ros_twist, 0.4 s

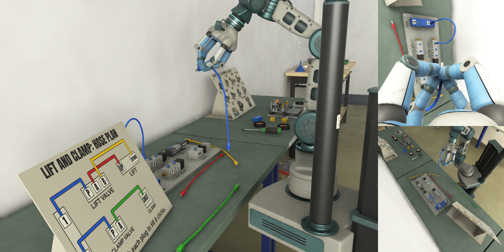R 433 101 405, 45 44 -78, 86 -45 24, 7, tips 0 -12 151, 5 0 149, 0 14 153, -13 0 153. Base. Camera -464 916 521, 74 -62 -26, -65 -76 -3

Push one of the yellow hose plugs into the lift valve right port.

twist: {linear: {x: 0.000, y: 0.000, z: 0.000}, angular: {x: 0.00, y: 0.00, z: 0.00}}
gripper: {position: 0.000}
thumb: {thumb_x: 0.000, thumb_y: 0.000, thumb_z: 0.000}
index: {index_x: 0.000, index_y: 0.000, index_z: 0.000}
middle: {middle_x: 0.000, middle_y: 0.000, middle_z: 0.000}
ring: {ring_x: 0.000, ring_y: 0.000, ring_z: 0.000}
cmd_vel: {linear: {x: 0.000, y: 0.000}, angular: {z: 0.000}}
